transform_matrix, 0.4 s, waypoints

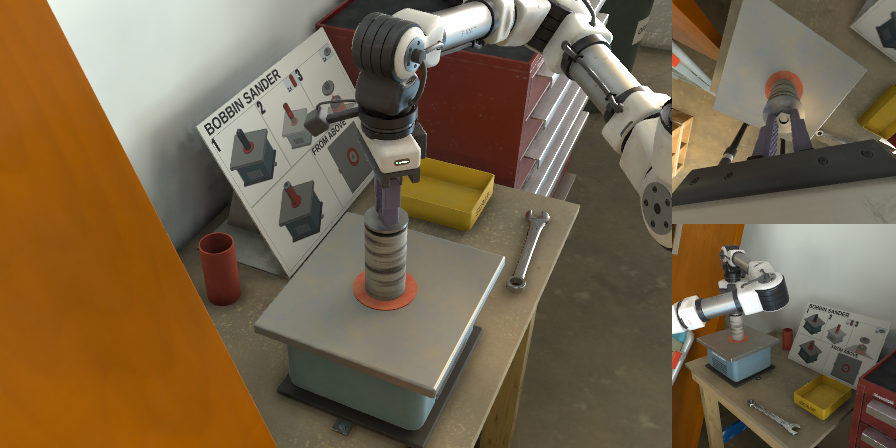R 589 103 287, -1 0 -100, 68 -73 0, 18. Base. Camera 250 823 877, 40 -69 -61, -88 -48 -3
matrix: 0.733 0.680 -0.005 0.589 0.680 -0.733 -0.002 0.103 -0.005 -0.002 -1.000 0.287; gripper: 0.018
base: 0.000 0.000 0.000

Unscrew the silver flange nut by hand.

matrix: 0.697 0.717 0.001 0.591 0.717 -0.697 0.004 0.104 0.004 -0.002 -1.000 0.289; gripper: 0.033
